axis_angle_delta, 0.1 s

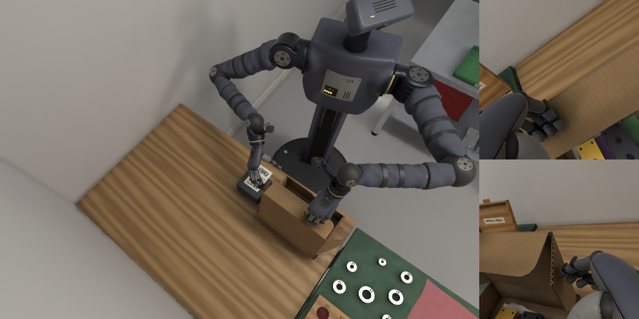R 460 -130 231, 20 74 -64, 96 -27 -1, 90, tips 15 -6 124, 21 99 126, 4 99 126, -13 100 122, -28 100 105. L 532 60 293, -21 -4 -98, -94 29 19, 46, tips 15 -17 124, 21 -77 125, 4 -78 125, -13 -77 121, -27 -79 109. Base. Camera 940 4 1386, -39 -22 -89, -39 92 -5

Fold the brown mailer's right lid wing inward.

right position: 0.1 0.8 0.3; rotation: 0.09 -0.50 0.86 0.6; gripper: 9.0; thumb: 0.0 0.0 0.0; index: 0.3 0.0 0.0; middle: 0.0 0.0 0.0; ring: 0.0 0.1 0.0; little: 0.0 0.0 0.0
left position: 0.0 0.0 -0.3; rotation: -0.28 0.89 -0.35 0.4; gripper: 4.7; thumb: 0.0 0.0 -0.1; index: 0.0 0.0 0.0; middle: 0.0 -0.2 0.1; ring: 0.0 0.0 0.0
